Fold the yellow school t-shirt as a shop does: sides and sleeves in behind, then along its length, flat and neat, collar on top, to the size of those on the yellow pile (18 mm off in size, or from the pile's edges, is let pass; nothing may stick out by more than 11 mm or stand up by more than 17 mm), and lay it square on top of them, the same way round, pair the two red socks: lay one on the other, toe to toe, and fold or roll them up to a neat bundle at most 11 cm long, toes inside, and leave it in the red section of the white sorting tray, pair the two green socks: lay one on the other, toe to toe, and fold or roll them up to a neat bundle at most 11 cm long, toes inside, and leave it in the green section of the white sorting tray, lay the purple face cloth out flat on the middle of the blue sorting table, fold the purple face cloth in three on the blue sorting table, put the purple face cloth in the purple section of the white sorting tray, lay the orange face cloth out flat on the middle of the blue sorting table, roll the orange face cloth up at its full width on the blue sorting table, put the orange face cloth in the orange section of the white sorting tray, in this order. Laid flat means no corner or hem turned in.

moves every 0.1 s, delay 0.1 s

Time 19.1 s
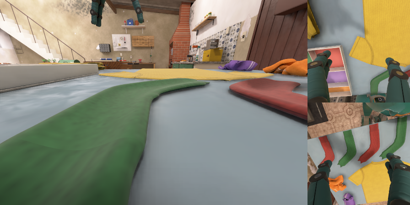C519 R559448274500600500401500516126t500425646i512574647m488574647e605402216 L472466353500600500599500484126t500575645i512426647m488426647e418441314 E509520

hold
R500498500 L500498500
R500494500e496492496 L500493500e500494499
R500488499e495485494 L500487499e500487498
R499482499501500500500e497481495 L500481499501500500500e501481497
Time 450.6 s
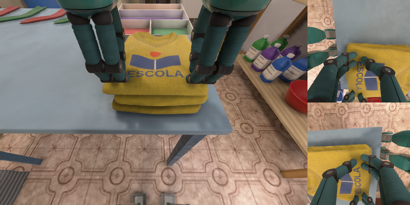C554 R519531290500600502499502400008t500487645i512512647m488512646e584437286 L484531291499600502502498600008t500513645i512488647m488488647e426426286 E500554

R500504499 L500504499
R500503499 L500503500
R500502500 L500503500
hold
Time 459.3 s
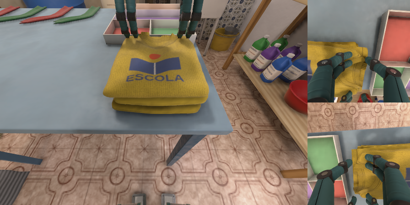C554 R521531336500600501498501400030t500476646i512523647m488523647e575448291 L485531337500600501501499600030t500524645i512477646m488477647e433443292 E500554

R499504499e496499500 L499504501499500500500
R500503499
R500501500 L500502500
R501502500499500500500
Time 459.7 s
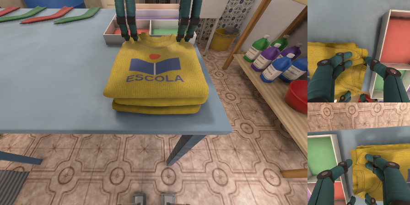C554 R520533335500600501498501400030t500476646i512523647m488523647e574448291 L485533337500600500501500600030t500524645i512477646m488477647e433444292 E500554

hold
R500500500
hold
hold
hold
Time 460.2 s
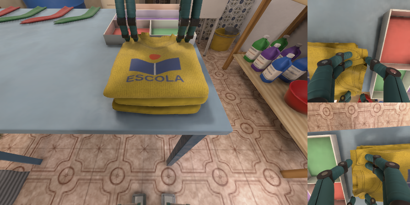C554 R520533335500600500498500400029t500476646i512523647m488523647e574449291 L485533337500600500501500600030t500524645i512477646m488477647e433444292 E500554

L500501500
R500501500
L500501500
R500501500 L500501500
R500501500
L500501500
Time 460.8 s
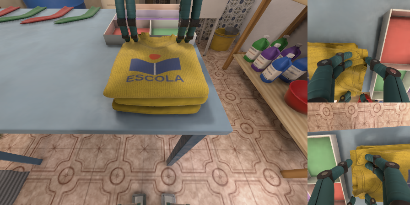C554 R520534335500600500498500400029t500476646i512523647m488523647e574449291 L485534337500600500501500600030t500524645i512477646m488477647e433444292 E500554

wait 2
Ri500500499m500500499
Rt500501499i500498499m500498499
R500500499t500502500 L500500499t500497499i500503499m500503499
R501500498t500503499i500498500m500498500 L500500497t500497500i500503500m500504500
R501500498t500506498i500496499m500496499 L500499497t500498500i500501500m500502500
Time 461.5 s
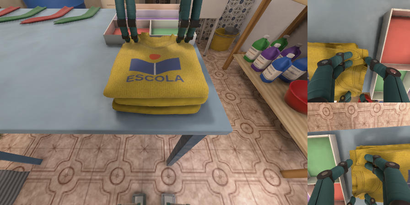C554 R521534335500600500498500400026t500478645i512521646m488521646e575449291 L485534336500600500501500600026t500522645i512479646m488479646e433444292 E500554

R500500498t500508498i500494499m500494499 L500499498t500496499i500503499m500504499
R500500498 L501500498t500493498i500505499m500506498
R500500498t500504499i500496499m500496499 L501500498i500505499
R500500497t500503499i500496499m500496499 L500500498t500495499i500504499
